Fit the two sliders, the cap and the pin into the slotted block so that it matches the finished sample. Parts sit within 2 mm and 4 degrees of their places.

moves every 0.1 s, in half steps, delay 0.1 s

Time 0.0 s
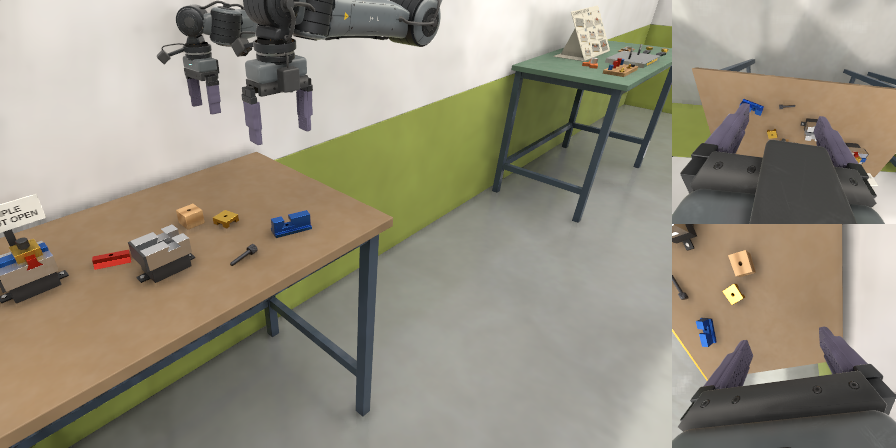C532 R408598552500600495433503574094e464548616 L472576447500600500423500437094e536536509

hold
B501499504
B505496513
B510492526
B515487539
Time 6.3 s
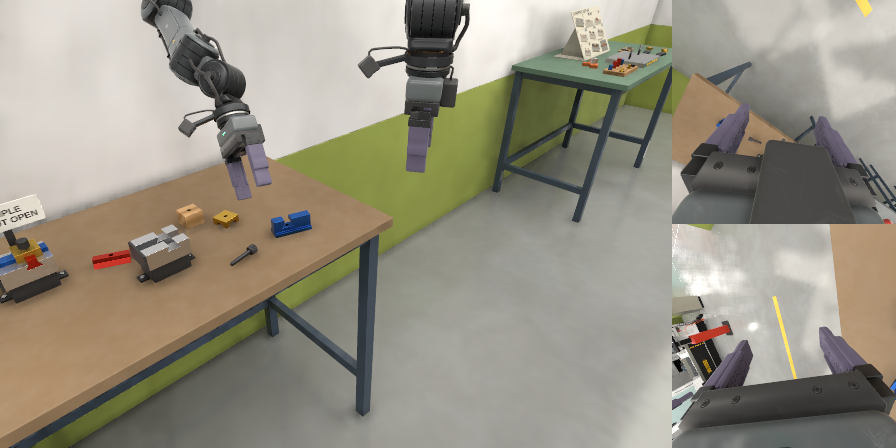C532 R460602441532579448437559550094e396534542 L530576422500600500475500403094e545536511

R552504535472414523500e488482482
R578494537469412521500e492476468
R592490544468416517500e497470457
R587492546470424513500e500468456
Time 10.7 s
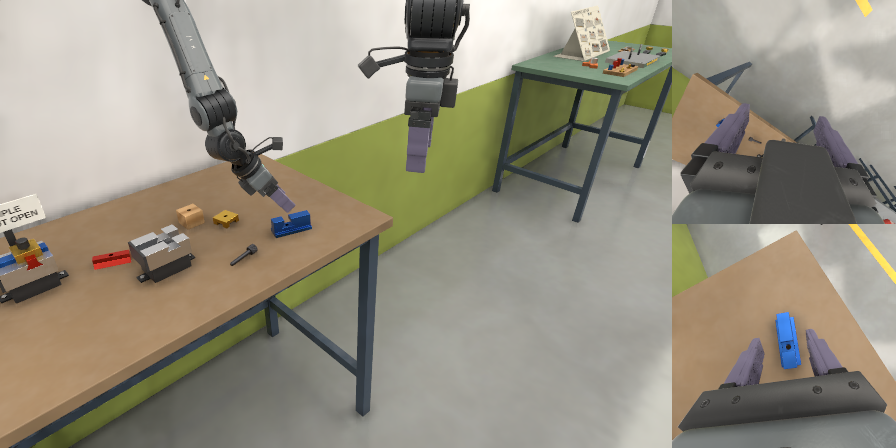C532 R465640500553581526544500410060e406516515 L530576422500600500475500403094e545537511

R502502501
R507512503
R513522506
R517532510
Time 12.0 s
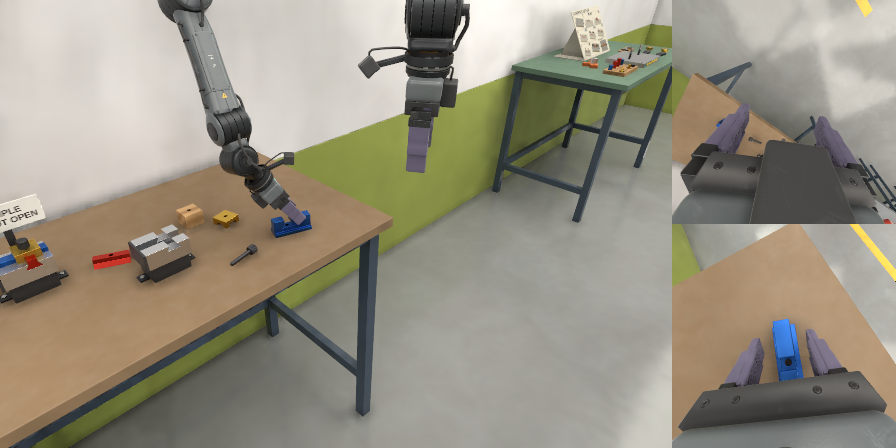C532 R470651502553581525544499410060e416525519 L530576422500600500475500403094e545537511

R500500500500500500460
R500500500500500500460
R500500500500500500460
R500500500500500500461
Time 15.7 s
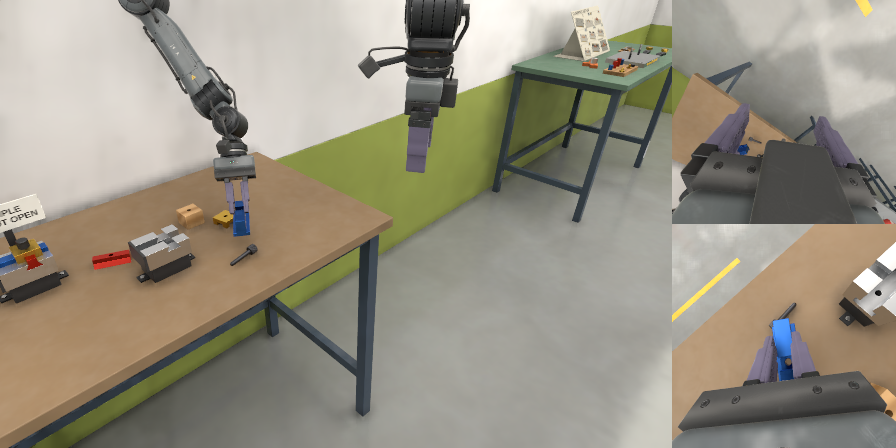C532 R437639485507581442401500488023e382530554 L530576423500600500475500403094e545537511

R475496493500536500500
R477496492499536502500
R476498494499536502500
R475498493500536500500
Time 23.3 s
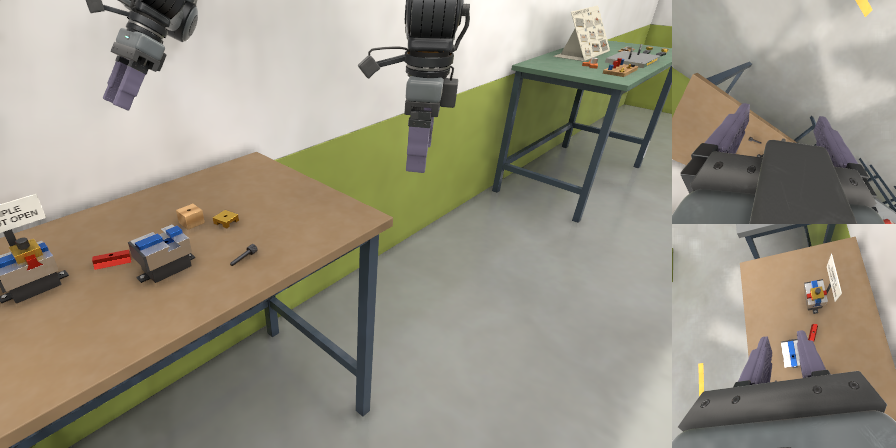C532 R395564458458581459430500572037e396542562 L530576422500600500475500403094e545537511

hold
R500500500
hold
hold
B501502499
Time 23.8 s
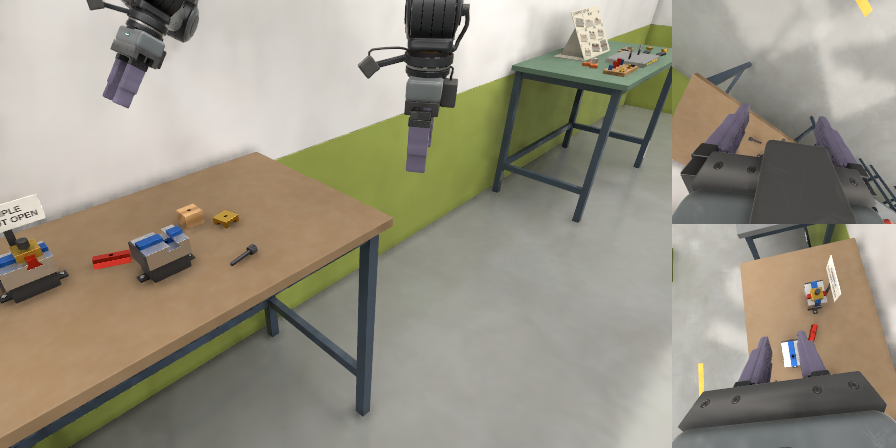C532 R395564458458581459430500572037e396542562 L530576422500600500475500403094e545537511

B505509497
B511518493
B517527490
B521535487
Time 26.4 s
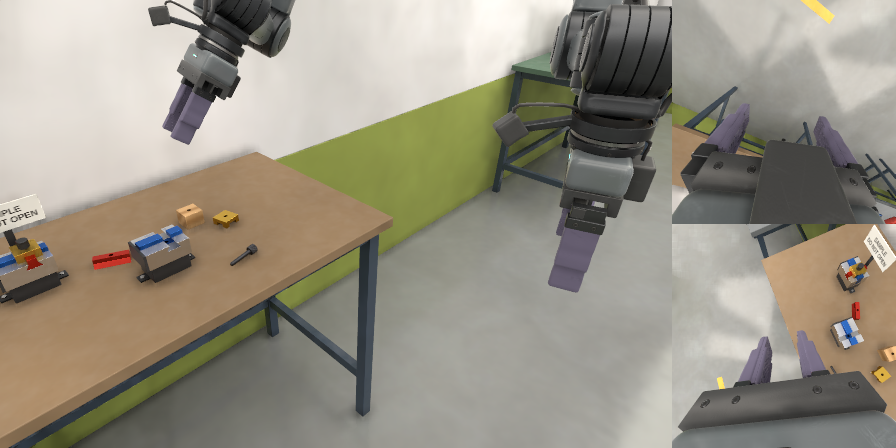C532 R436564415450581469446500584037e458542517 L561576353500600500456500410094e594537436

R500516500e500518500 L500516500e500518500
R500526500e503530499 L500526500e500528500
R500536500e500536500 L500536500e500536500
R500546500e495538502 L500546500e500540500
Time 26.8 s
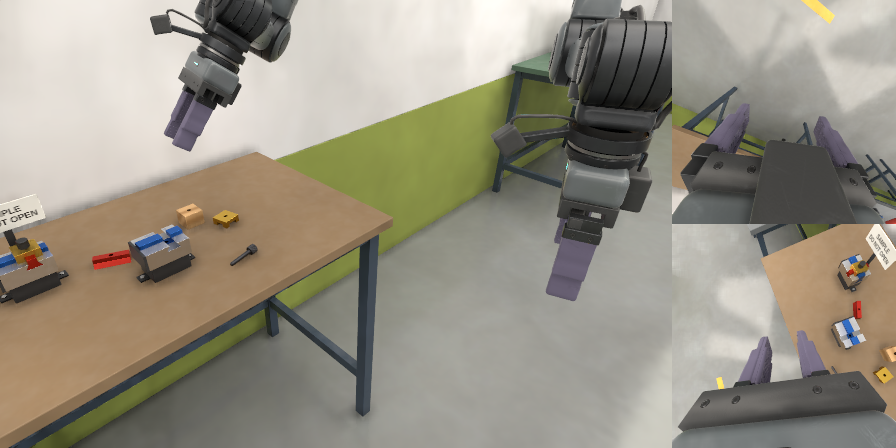C532 R436569415450581469446500584037e458547517 L561581353500600500456500410094e594542436

R500550500e492536503 L500550500e501542503
R500548500e495538502 L500548500e501542503
R500542500e500540500 L500542500e500542500
R500540500e503542499 L500540500e500540500
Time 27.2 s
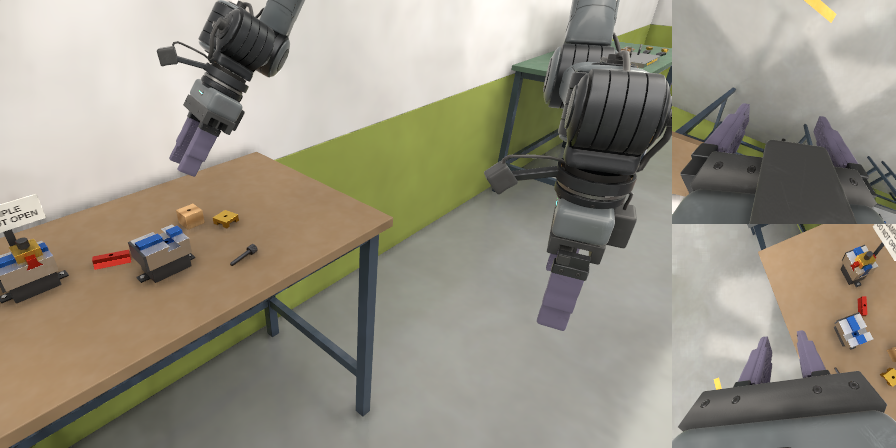C532 R436579415450581469447500584037e456556517 L561592353500600500456500410094e594552436

R500540500e500540500 L500540500e500540500
R500538500e500540500 L500538500e500540500
R500538500e500540500 L500538500e500540500
R500538500e503542499 L500538500e500540500
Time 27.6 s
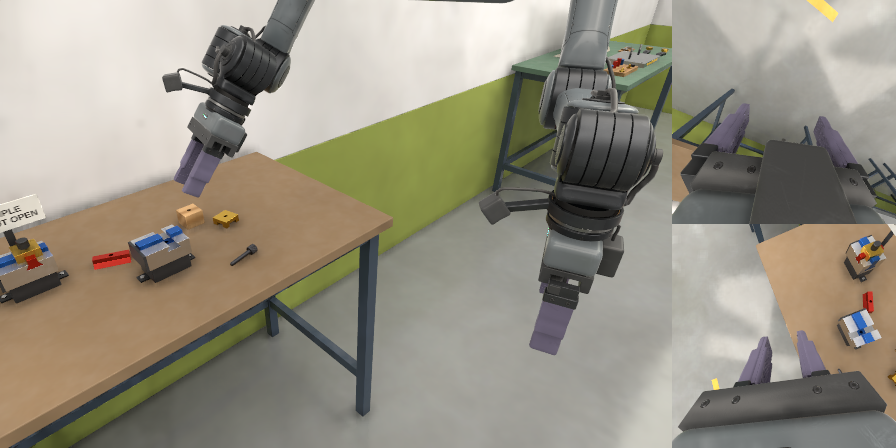C532 R436588415450581469447500584037e456565517 L561601353500600500456500410094e594561436

R500540500e501542498 L500540500e500540500
R500540500e500540500 L500540500e500540500
R500540500e499540502 L500540500e500540500
R500540500e500540500 L500540500e500540500
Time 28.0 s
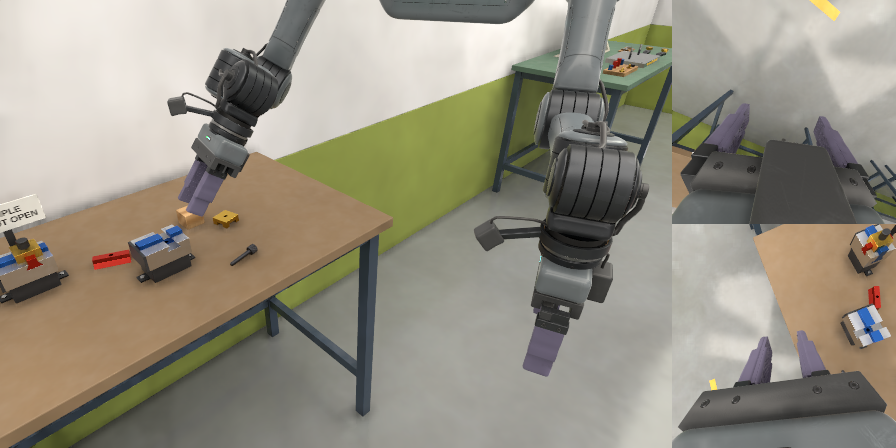C532 R436597415450581469447500584037e456574517 L561610353500600500456500410094e594570436

R500540500e501540498 L500540500e500540500
R500538500e500540500 L500540500e500540500
R500538500e500540500 L500538500e500540500
R500538500e500540500 L500538500e500540500
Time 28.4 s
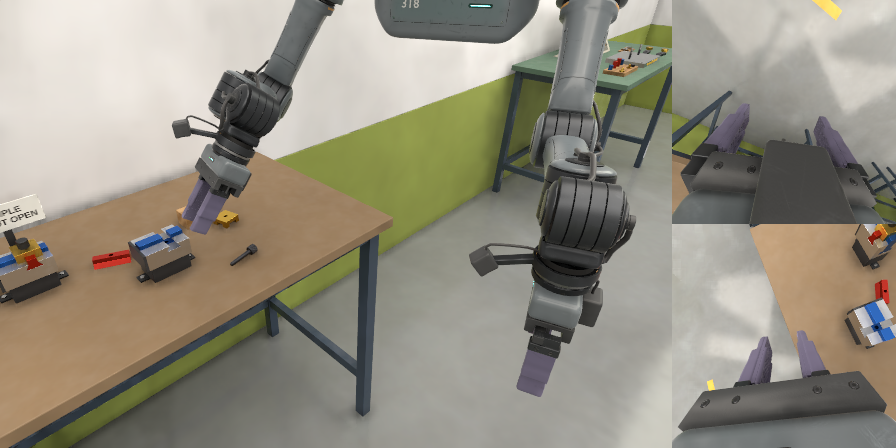C532 R436606415450581469447500584037e457583517 L561619353500600500456500410094e594579436

R500538500e500540500 L500538500e500540500
R500536500e503542499 L500536500e500540500
R500528500e509544495 L500528500e498540499
R500516500e508530497 L500516500e498526499
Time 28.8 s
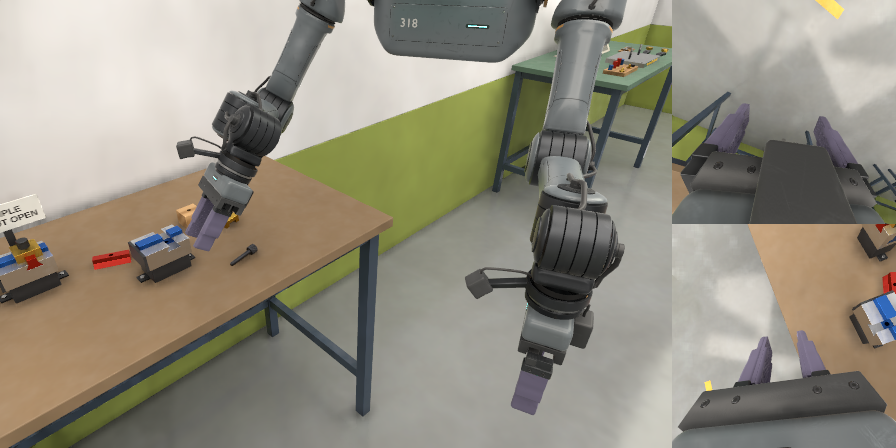C532 R435614415450581469446500584037e457592517 L561627353500600500456500410094e594587436

hold
R500502500
hold
hold
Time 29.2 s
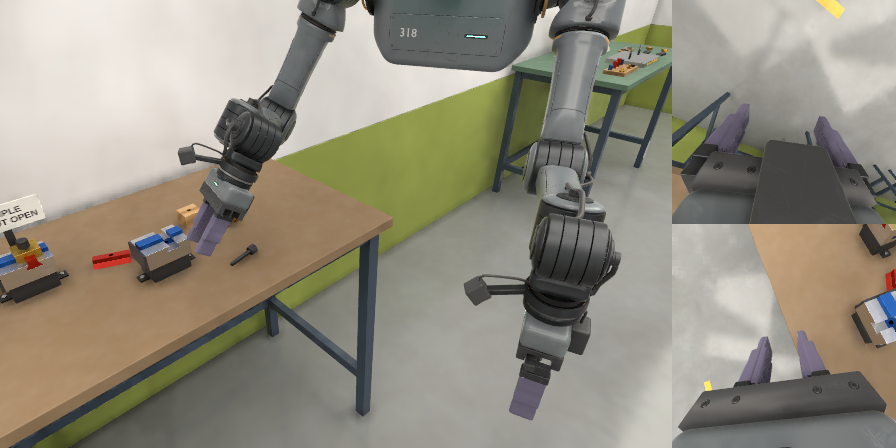C532 R436615415450581469446500584037e458594517 L561628353500600500456500410094e594588436

hold
R487504509502502496513
R470508522505502494500
R451516541508504488500
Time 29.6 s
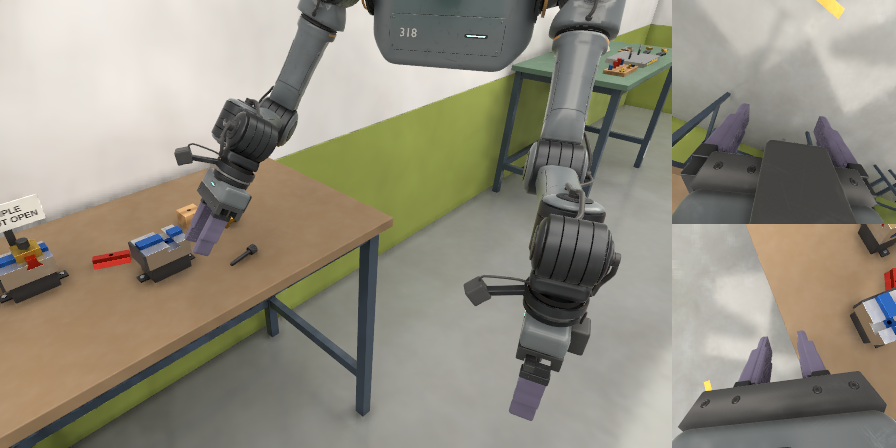C532 R432616418452583471447500585037e461595518 L561628353500600500456500410094e594588436

R433520556509506484500
R426524563510506483500
R421522563510508483500
R420524565510508483500
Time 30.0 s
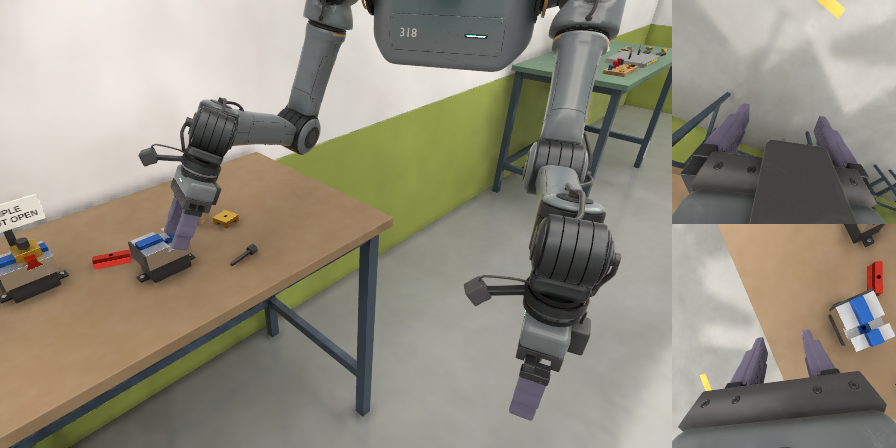C532 R417621431463590479451500587050e475600515 L561628353500600500456500410094e594588436

R422522566511508481500
R423522564511508481500
R422520561510506483500
R421520563510506483500
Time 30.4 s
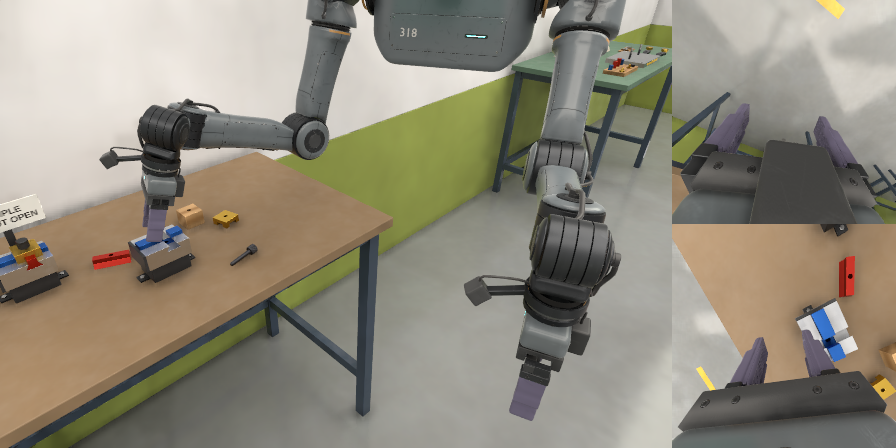C532 R399627445476596487456501590050e476598505 L561628353500600500456500410094e594588436

R423518564511508481500
R423518564511508481500
R421520563510508483500
R424528562508508482500
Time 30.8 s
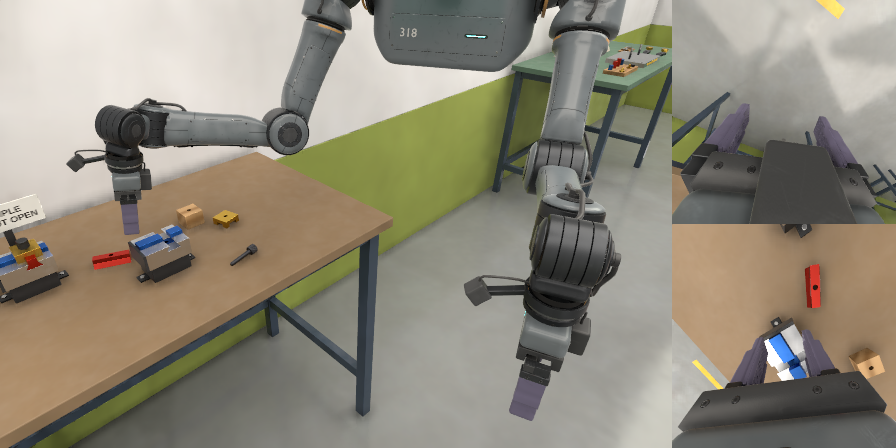C532 R382631459490599496461500592050e462592501 L561628353500600500456500410094e594588436

R431538557507506484500
R452562538505504489500
R476580520502502495500
R494568508
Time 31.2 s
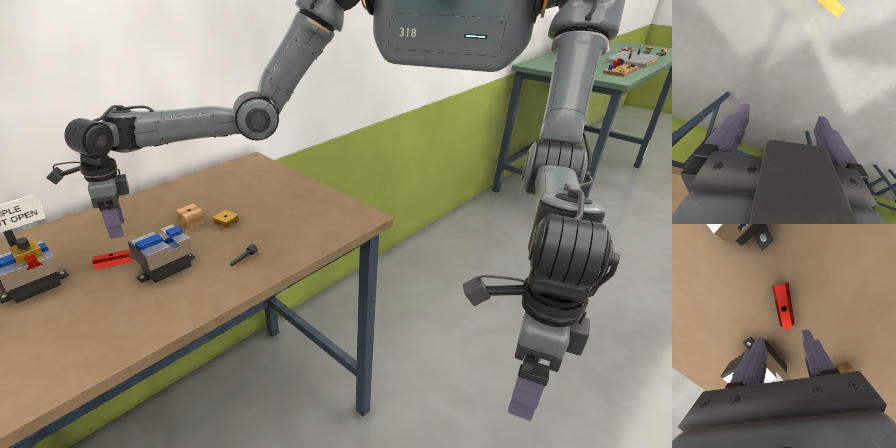C532 R371644468501600500464500593050e448586507 L561628353500600500456500410094e594588436

R499544502
R498522499
R501510498
R501504498
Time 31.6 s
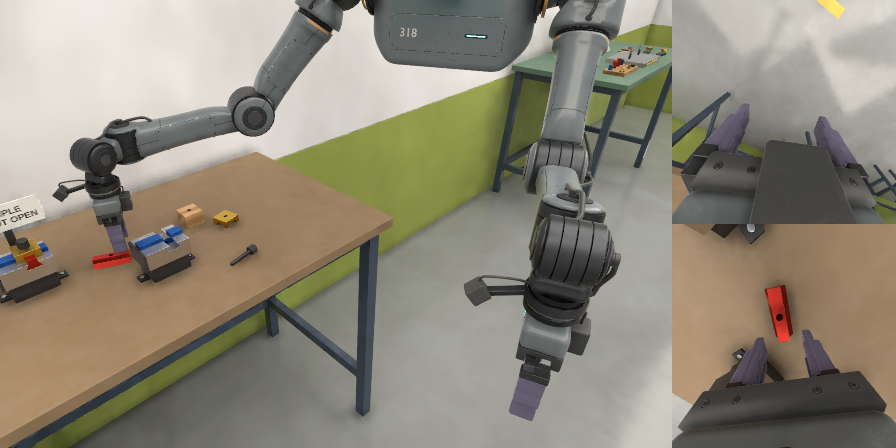C532 R371651469500600500464500593050e447585510 L561628353500600500456500410094e594588436

hold
hold
R500514500
R500526500
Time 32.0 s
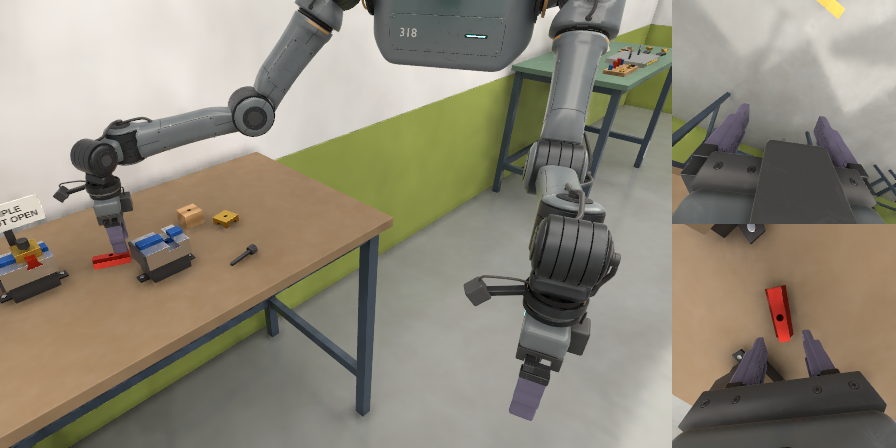C532 R371652468500600500464500593050e446585510 L561628353500600500456500410094e594588436

R500528500
R498524499
R500516500
R500508500
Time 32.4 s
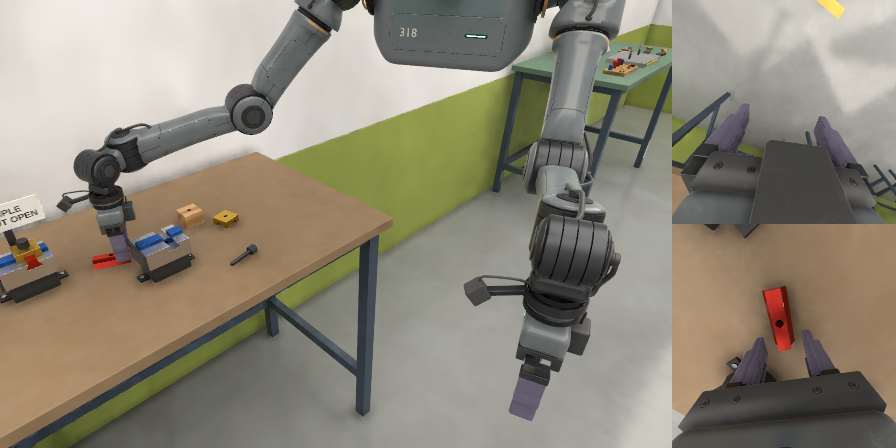C532 R371657468500600500464500593050e445584511 L561628353500600500456500410094e594588436

hold
hold
hold
R501500498500502500460
R501500498500502500460
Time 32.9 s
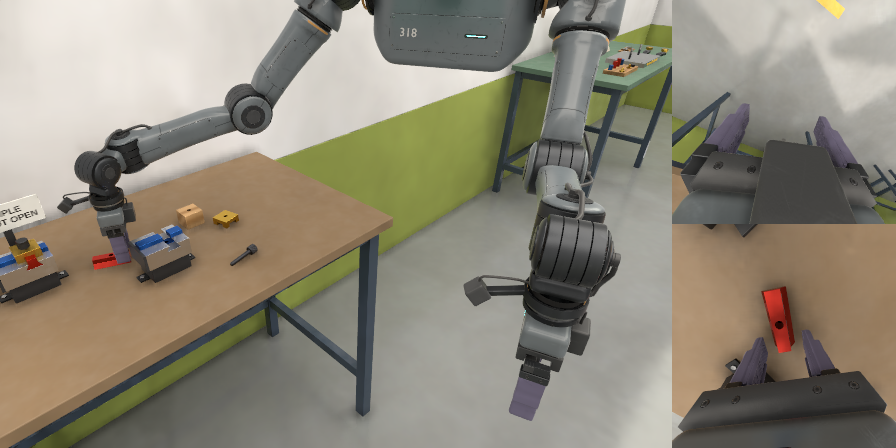C532 R371658468500600500465500594050e445584511 L561628353500600500456500410094e594588436

R500500500500500500460
R500500500500500500460
R500500500500500500471
hold
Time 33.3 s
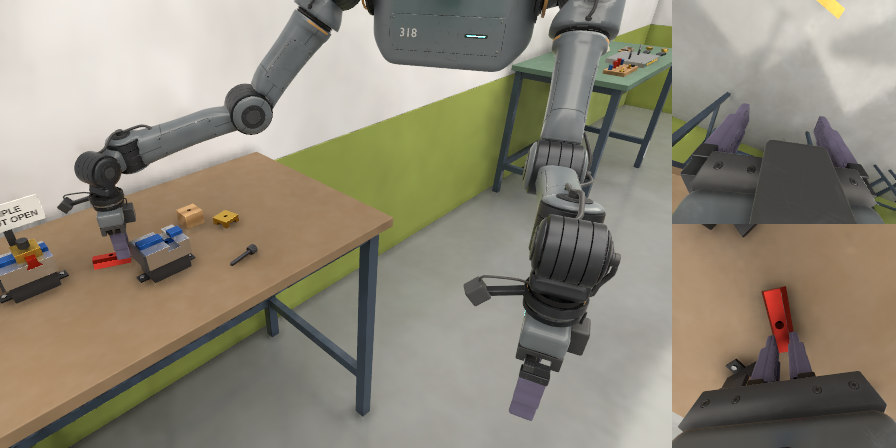C532 R371658468500600500465500594017e445584511 L561628353500600500456500410094e594588436

hold
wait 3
R500484500
R500462500
R498432499e518510484
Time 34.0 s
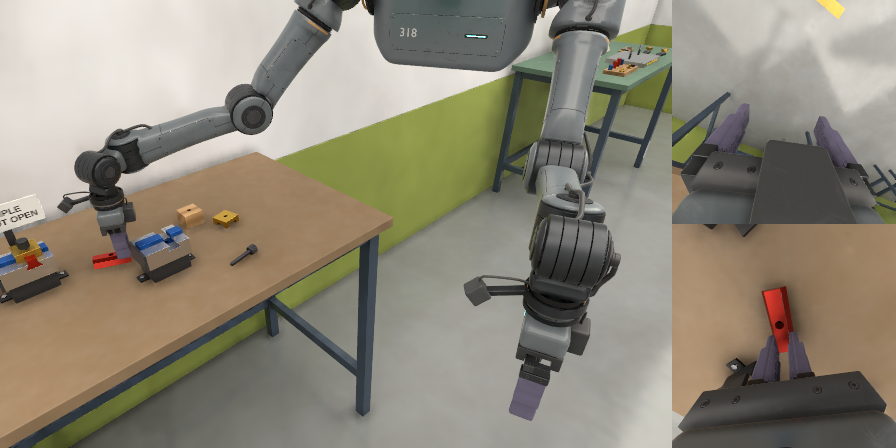C532 R371655468500600500465500594017e446585510 L561628353500600500456500410094e594588436

R501408498
R507398494500504500500
R515404491503510499500
R535432481503522499500
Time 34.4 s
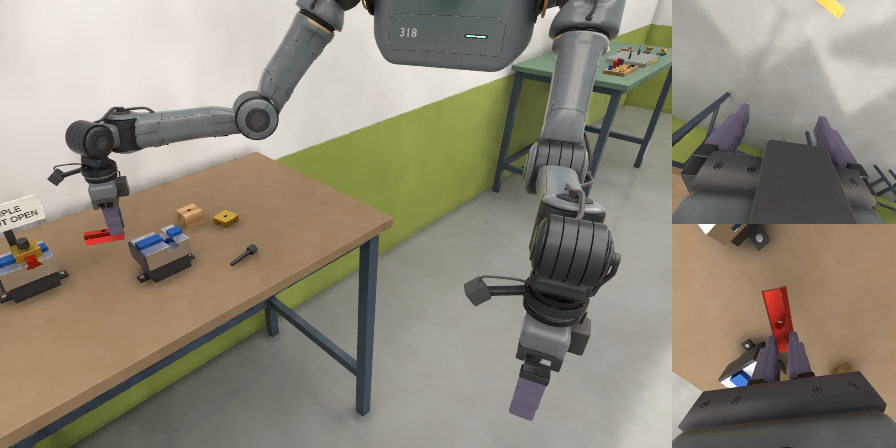C532 R372635468499600499467500594017e451586502 L561628353500600500456500410094e594588436

R551464470501532498500
R559488467501536498500
R559496467500536500500
R557498466500536500500
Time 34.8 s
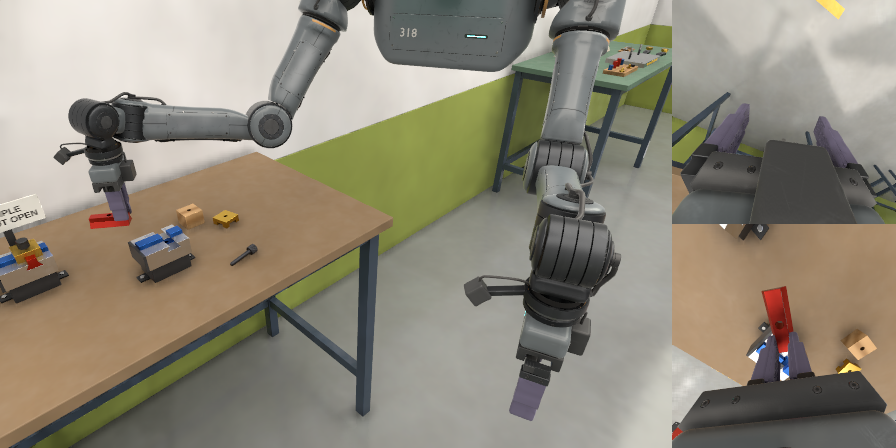C532 R383628461500600500491500600017e462591497 L561628353500600500456500410094e594588436

R556500468500536500500
R556500468500536500500
R557500466500536500500
R557500466500536500500
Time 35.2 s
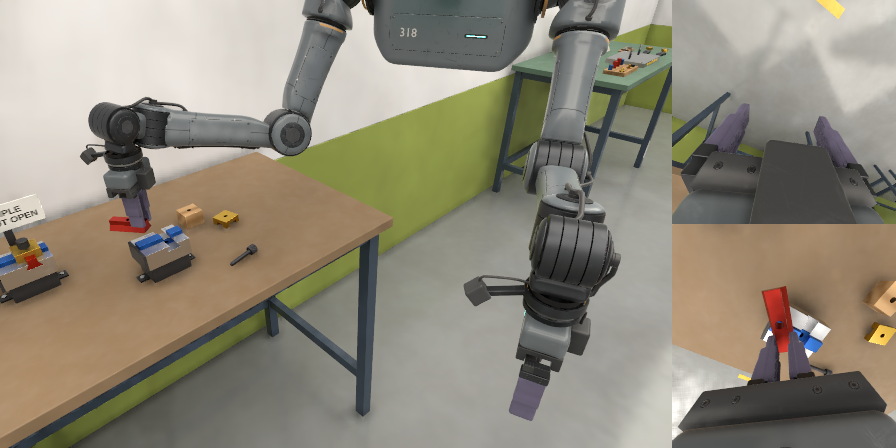C532 R396628454499600500519500598017e471594497 L561628353500600500456500410094e594588436

R556500468500536500500
R556500468501536498500
R556500468501534498500
R557500466500534500500
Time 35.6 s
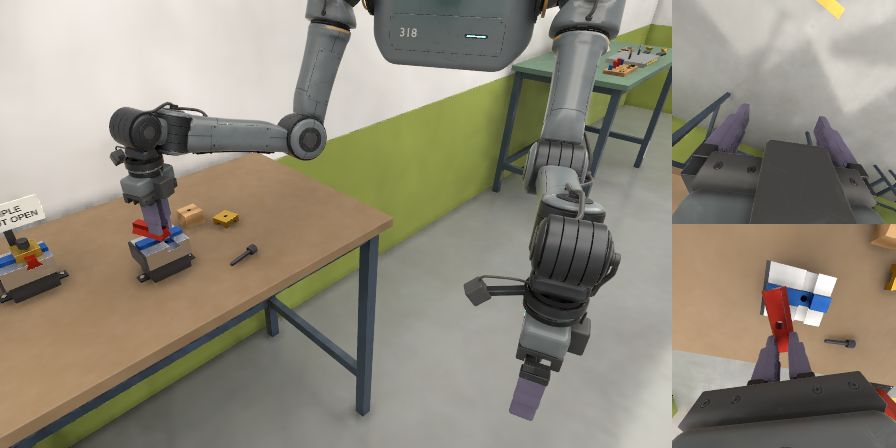C532 R409628447500600501545499589017e478597498 L561628353500600500456500410094e594588436

R557502466500536500500
R556514468498536499500
R548530471498532499500
R525550487500520500500
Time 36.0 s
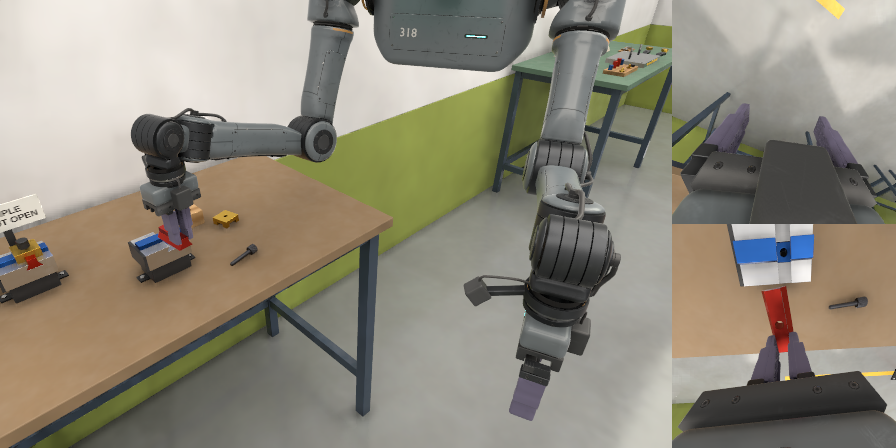C532 R421630440500600500568500574017e483599501 L561628353500600500456500410094e594588436

R500560504
R486542516
R481516518
R486502511
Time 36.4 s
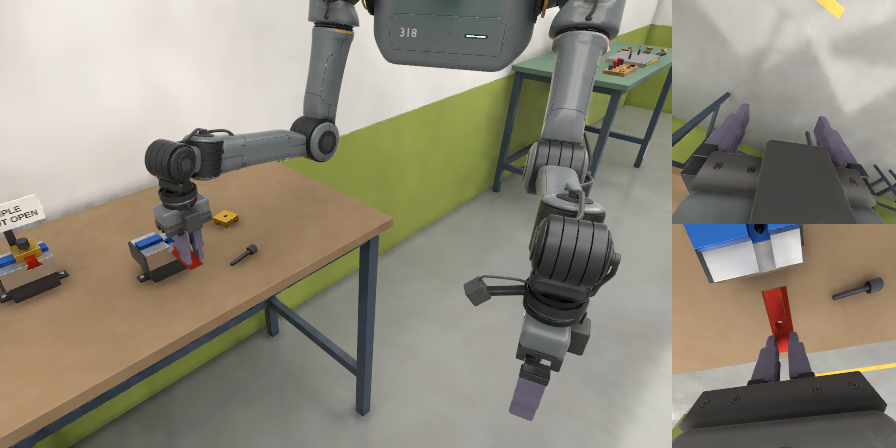C532 R422640441500600500572500569017e483600504 L561628353500600500456500410094e594588436

R493500506
hold
R499500502
hold
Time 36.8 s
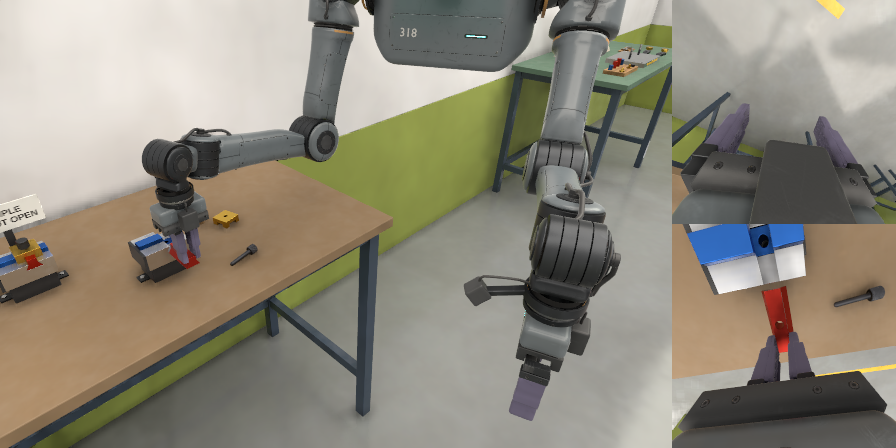C532 R420641442500600500572500570017e483600504 L561628353500600500456500410094e594588436

hold
R496498505
R492498507
R491500509
R493500506
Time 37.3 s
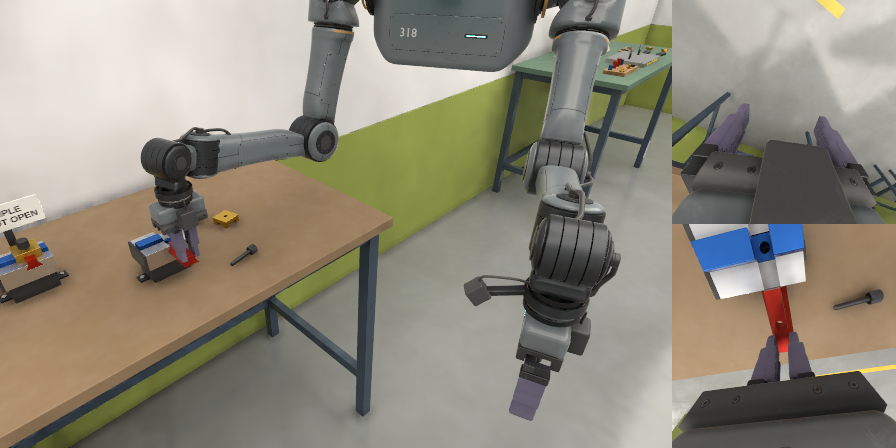C532 R419641443500600500572500570017e483600505 L561628353500600500456500410094e594588436

R496500505
hold
hold
hold
R493498506
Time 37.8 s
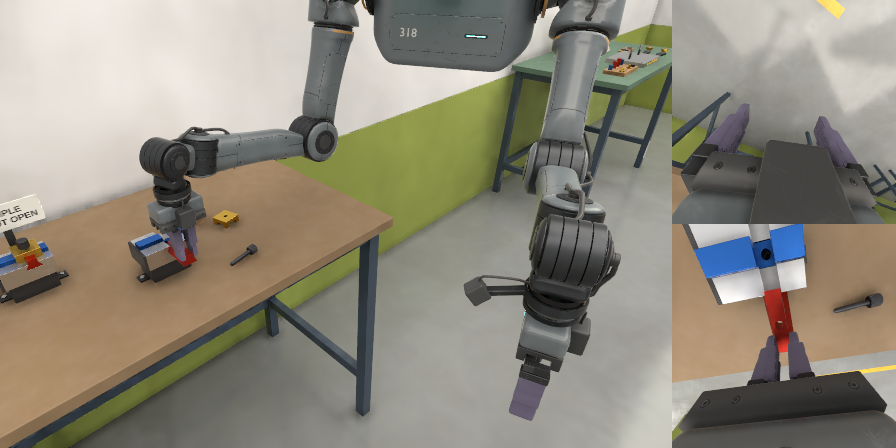C532 R418641444500600500572500570017e482600505 L561628353500600500456500410094e594588436

R488498512
R481500518
R479500521
R479500523
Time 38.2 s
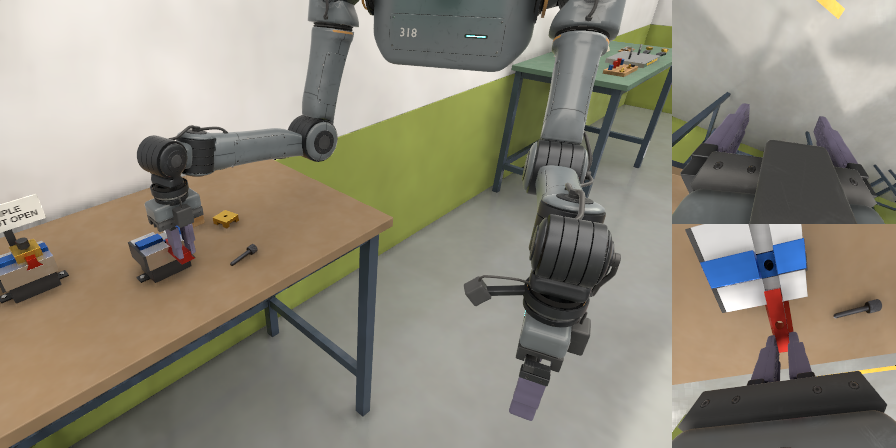C532 R415641447500600500572500570017e481600505 L561628353500600500456500410094e594588436

R479500523
R477500522
R477500522
R479500523
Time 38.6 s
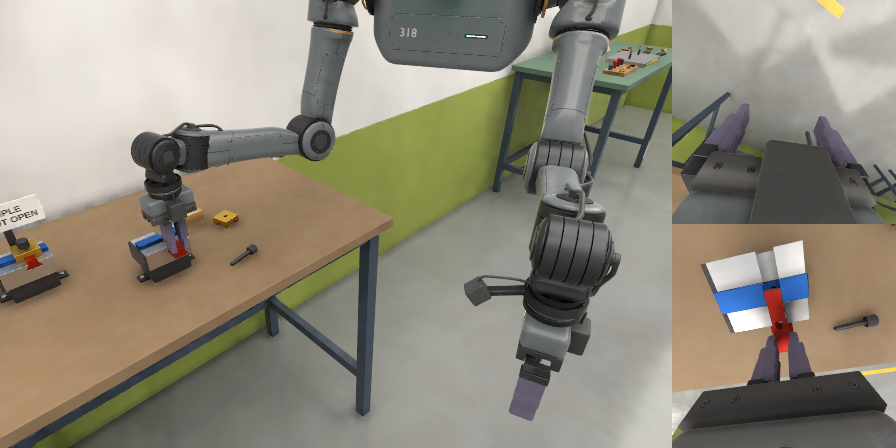C532 R410641452500600500572500570017e480600506 L561628353500600500456500410094e594588436

R479500521
R484500517
R488500512
R492500507
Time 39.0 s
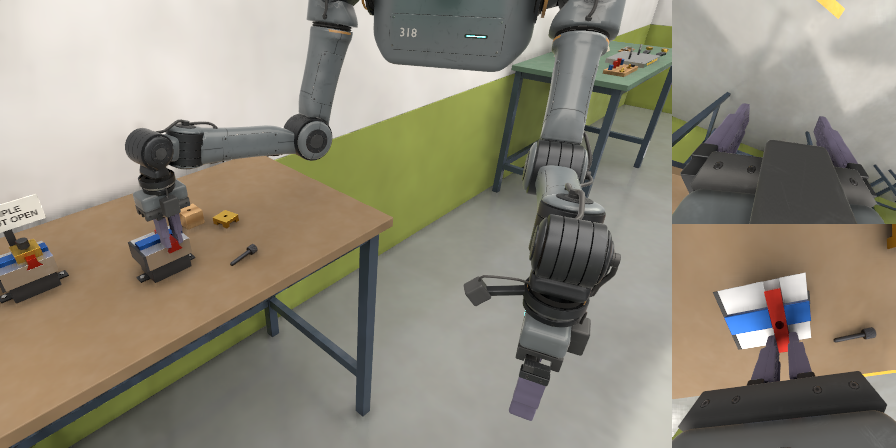C532 R406641456500600500572500570017e479600507 L561628353500600500456500410094e594588436

R495500506
hold
hold
R500500500
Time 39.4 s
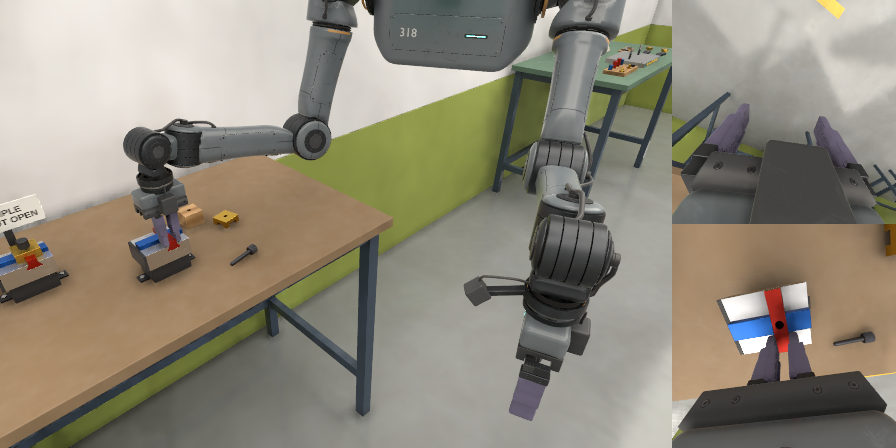C532 R405641457500600500572500570017e478600507 L561628353500600500456500410094e594588436

hold
R500500500500500500514
hold
hold
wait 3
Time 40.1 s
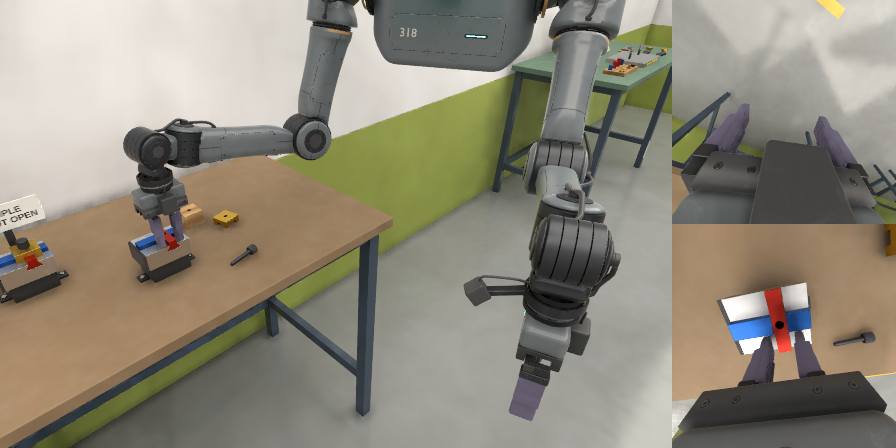C532 R405641457500600500572500570031e478600507 L561628353500600500456500410094e594588436

R500496500
R501482503
R504468511503498503540
R514460537508494510540
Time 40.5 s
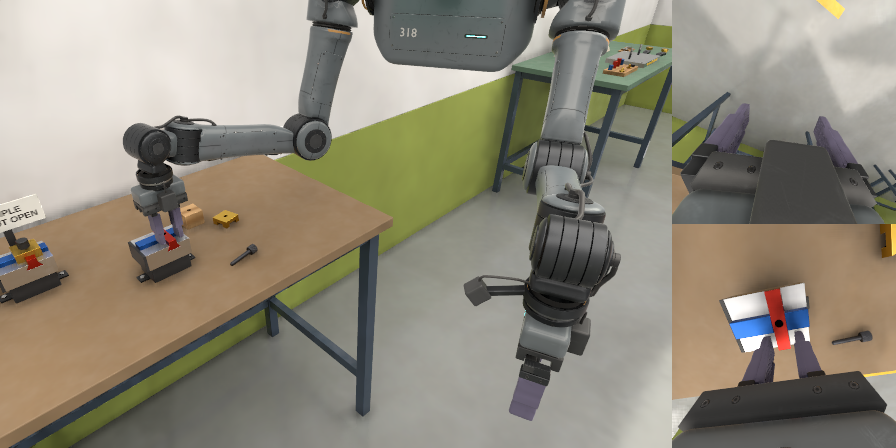C532 R405637458499600501571500570031e479600507 L561628353500600500456500410094e594588436

R525460566517490516540
R534474585521488521539e527518591
R535490593522488523500
R538498596522488523500
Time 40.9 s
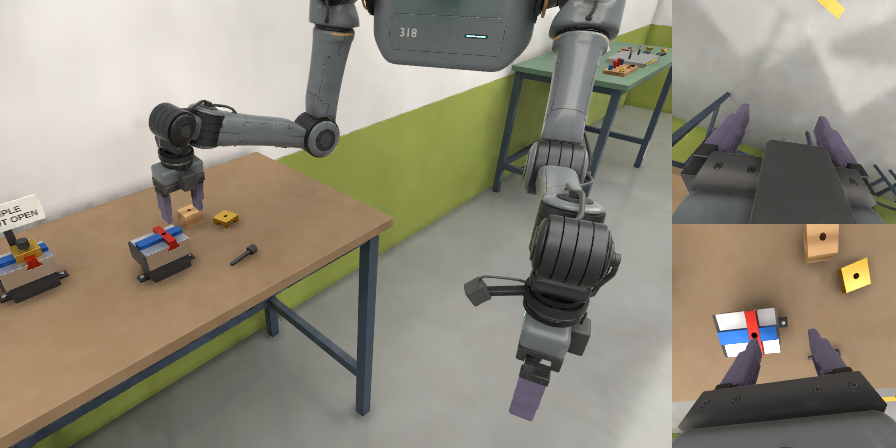C532 R412631476483597514565500576076e485603525 L561628353500600500456500410094e594588436

R536500595522486525500
R534498594519486526500
R534500594519486526500
R532512589518488523500
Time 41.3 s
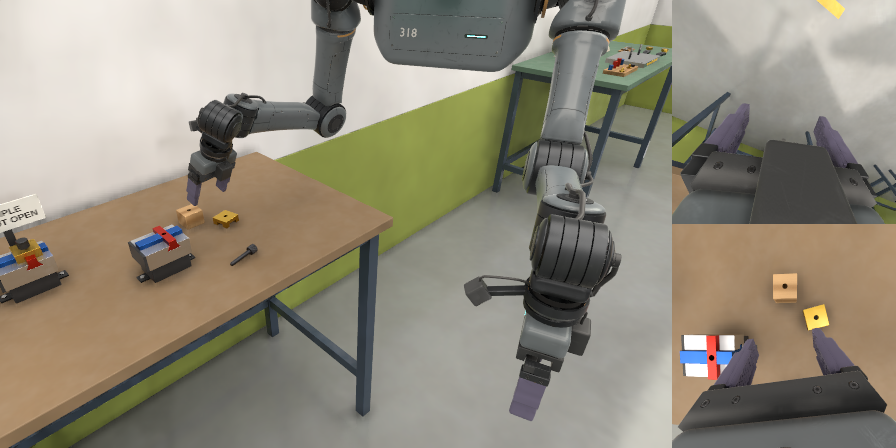C532 R420630497461588526557501582076e487598557 L561628353500600500456500410094e594588436

R529532577516490523500
R520560548511492516500
R509580524
R501570507
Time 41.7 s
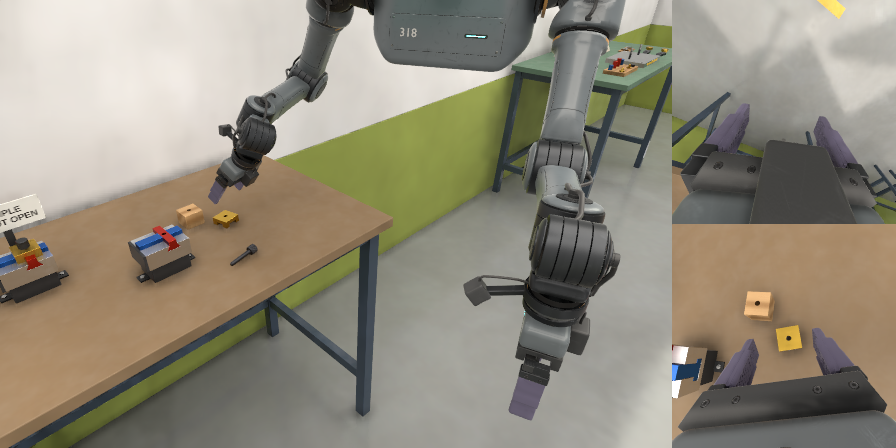C532 R425642509449581530551500586076e472583576 L561628353500600500456500410094e594588436

R502546501
R501522498
R500510500500500500500
R500504500
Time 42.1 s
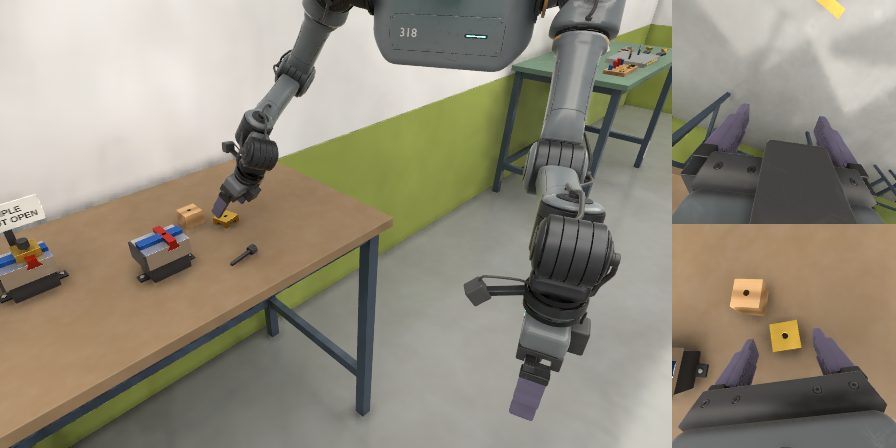C532 R425649509449581530552500586076e467581576 L561628353500600500456500410094e594588436

hold
hold
hold
R495508502
R489516506
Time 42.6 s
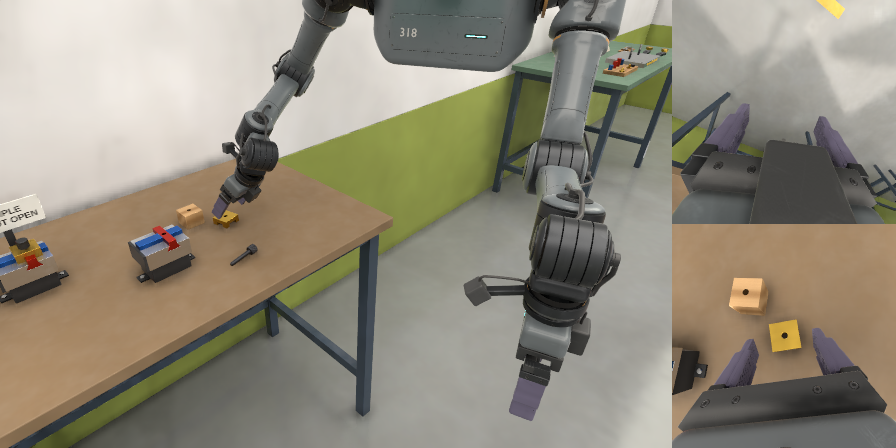C532 R425649509449581530552500586076e466581576 L561628353500600500456500410094e594588436

R483520510
R482524512
R486522511
R490516507
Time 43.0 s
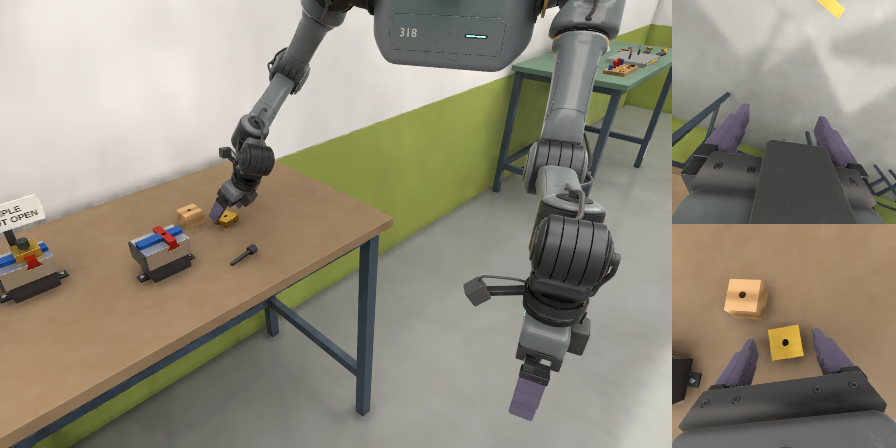C532 R421654511449581531552500586076e462578576 L561628353500600500456500410094e594588436

R494510504
hold
hold
R500500500
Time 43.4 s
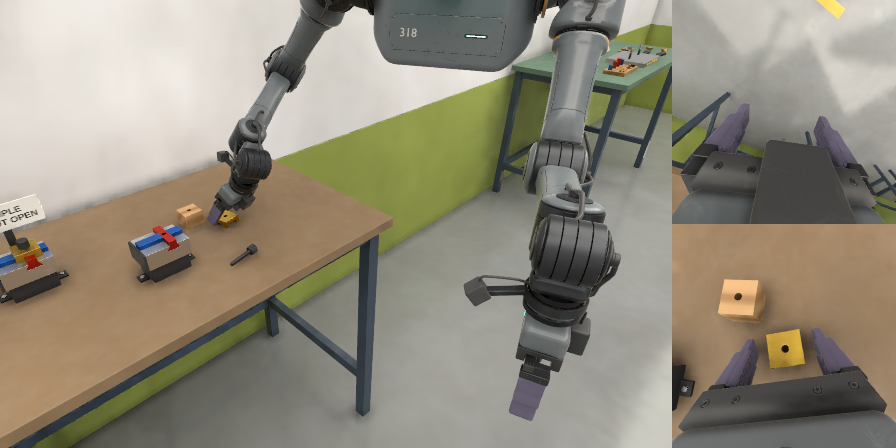C532 R420656512449581530552500586076e461578576 L561628353500600500456500410094e594588436

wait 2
R500500500500500500460
R500500500500500500460
R500500500500500500460
hold
R500500500500500500460
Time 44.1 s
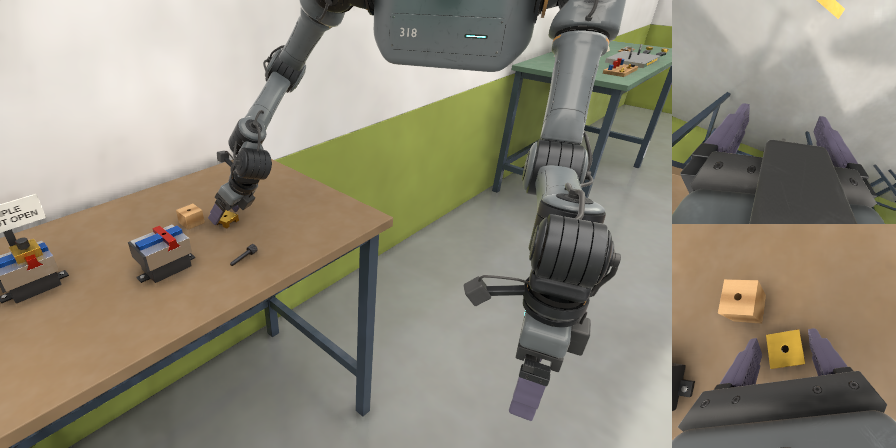C532 R420656512449581530552500586052e461578576 L561628353500600500456500410094e594588436

R500500500500500500460
R500500500500500500490
R500500500500500500490
R500500500500500500490
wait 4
R500484500
R501462498
